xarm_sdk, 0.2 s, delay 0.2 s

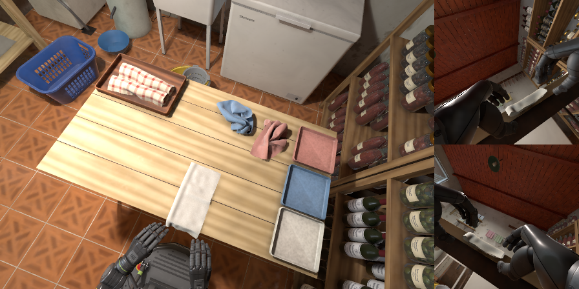R 334 -66 -5, 87 38 -31, 28 12 95, 32, tips 15 24 124, 21 70 126, 4 70 125, -13 71 122, -28 73 109. L 333 62 -6, 87 -38 -31, -28 14 -95, 49, tips 15 -14 124, 21 -78 125, 4 -78 125, -13 -78 122, -27 -80 109. Base. Camera 385 -48 858, 39 5 -92, 34 -93 9
right.set_servo_cartesian([333.8, -66.0, -4.5, 107.8, -0.4, 113.4])
right.set_gripper_position(280)
right.move_thumb(14.7, 23.6, 124.4)
right.move_index(21.0, 70.0, 125.6)
right.move_middle(4.1, 70.4, 125.3)
right.move_ring(-12.6, 70.8, 121.9)
right.move_little(-27.5, 72.6, 109.3)
left.set_servo_cartesian([333.0, 61.7, -5.9, -108.3, 0.7, -114.0])
left.set_gripper_position(434)
left.move_thumb(15.0, -14.4, 124.5)
left.move_index(21.2, -78.5, 125.4)
left.move_middle(3.8, -78.4, 125.3)
left.move_ring(-12.7, -78.3, 121.8)
left.move_little(-27.4, -79.7, 109.1)
base.move(0.0, 0.0, 0.0)

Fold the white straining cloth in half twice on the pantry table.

right.set_servo_cartesian([336.9, -63.9, -3.8, 107.8, -0.4, 113.4])
right.set_gripper_position(350)
right.move_thumb(14.8, 19.3, 124.4)
right.move_index(21.0, 74.1, 125.6)
right.move_middle(4.1, 73.9, 125.3)
right.move_ring(-12.6, 74.9, 121.8)
right.move_little(-27.5, 76.7, 109.2)
left.set_servo_cartesian([336.9, 59.7, -5.4, -108.3, 0.7, -114.0])
left.set_gripper_position(373)
left.move_thumb(15.0, -18.2, 123.5)
left.move_index(21.3, -76.0, 125.3)
left.move_middle(3.8, -77.0, 125.2)
left.move_ring(-12.7, -74.6, 121.8)
left.move_little(-27.5, -76.8, 109.1)
